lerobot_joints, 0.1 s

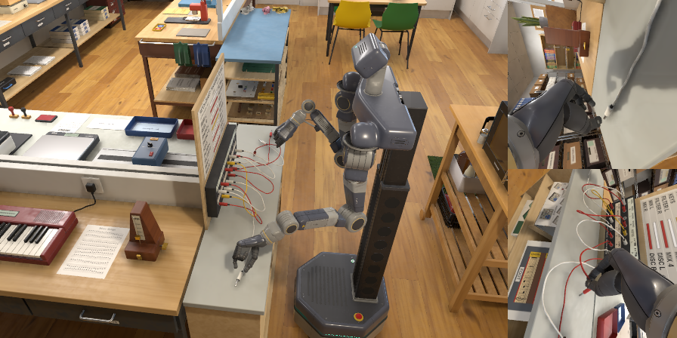R joints 36 -1 -9 130 38 -98 -85, 385 -236 123, 45 -22 -87, 44 90 0, 0, tips 15 40 125, 17 51 126, 6 45 63, -10 43 56, -22 42 51. L joints 84 4 -54 101 6 -42 -57, 475 464 48, 24 67 -70, -97 22 -11, 13, tips 15 -27 124, 15 -66 125, 7 -44 75, -10 -40 66, -22 -39 59. Torso joints 665. Base. Camera 316 1390 1222, 9 -79 -61, -99 -11 -1
{"right_j1.pos": 36.1, "right_j2.pos": -1.1, "right_j3.pos": -9.0, "right_j4.pos": 130.2, "right_j5.pos": 37.8, "right_j6.pos": -97.9, "right_j7.pos": -85.0, "right_grip.pos": 0, "right_thumb_x.pos": 14.9, "right_thumb_y.pos": 40.0, "right_thumb_z.pos": 124.6, "right_index_x.pos": 16.6, "right_index_y.pos": 51.3, "right_index_z.pos": 125.6, "right_middle_x.pos": 6.4, "right_middle_y.pos": 44.7, "right_middle_z.pos": 62.7, "right_ring_x.pos": -10.2, "right_ring_y.pos": 43.1, "right_ring_z.pos": 55.9, "right_little_x.pos": -22.0, "right_little_y.pos": 42.0, "right_little_z.pos": 50.9, "left_j1.pos": 84.1, "left_j2.pos": 3.7, "left_j3.pos": -54.0, "left_j4.pos": 100.8, "left_j5.pos": 5.6, "left_j6.pos": -42.2, "left_j7.pos": -56.7, "left_grip.pos": 14, "left_thumb_x.pos": 15.3, "left_thumb_y.pos": -27.0, "left_thumb_z.pos": 124.5, "left_index_x.pos": 15.2, "left_index_y.pos": -66.3, "left_index_z.pos": 125.2, "left_middle_x.pos": 6.5, "left_middle_y.pos": -43.8, "left_middle_z.pos": 74.5, "left_ring_x.pos": -10.0, "left_ring_y.pos": -39.8, "left_ring_z.pos": 65.6, "left_little_x.pos": -21.5, "left_little_y.pos": -38.8, "left_little_z.pos": 59.2, "t1.pos": 664.7, "forward.pos": 0.0, "left.pos": 0.0, "turn_left.pos": 0.0}

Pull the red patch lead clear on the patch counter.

{"right_j1.pos": 36.3, "right_j2.pos": -11.3, "right_j3.pos": -8.1, "right_j4.pos": 130.6, "right_j5.pos": 36.6, "right_j6.pos": -91.3, "right_j7.pos": -92.3, "right_grip.pos": 1, "right_thumb_x.pos": 16.9, "right_thumb_y.pos": 59.5, "right_thumb_z.pos": 117.0, "right_index_x.pos": 20.3, "right_index_y.pos": 31.5, "right_index_z.pos": 117.0, "right_middle_x.pos": 6.4, "right_middle_y.pos": 44.4, "right_middle_z.pos": 63.3, "right_ring_x.pos": -10.7, "right_ring_y.pos": 42.6, "right_ring_z.pos": 55.8, "right_little_x.pos": -21.6, "right_little_y.pos": 42.0, "right_little_z.pos": 50.9, "left_j1.pos": 84.1, "left_j2.pos": 3.8, "left_j3.pos": -54.0, "left_j4.pos": 100.7, "left_j5.pos": 5.6, "left_j6.pos": -42.2, "left_j7.pos": -56.7, "left_grip.pos": 13, "left_thumb_x.pos": 15.7, "left_thumb_y.pos": -27.3, "left_thumb_z.pos": 123.9, "left_index_x.pos": 15.1, "left_index_y.pos": -66.0, "left_index_z.pos": 125.1, "left_middle_x.pos": 6.5, "left_middle_y.pos": -43.5, "left_middle_z.pos": 74.3, "left_ring_x.pos": -10.1, "left_ring_y.pos": -39.8, "left_ring_z.pos": 65.0, "left_little_x.pos": -21.2, "left_little_y.pos": -38.8, "left_little_z.pos": 59.1, "t1.pos": 664.7, "forward.pos": 0.1, "left.pos": 0.0, "turn_left.pos": 0.0}
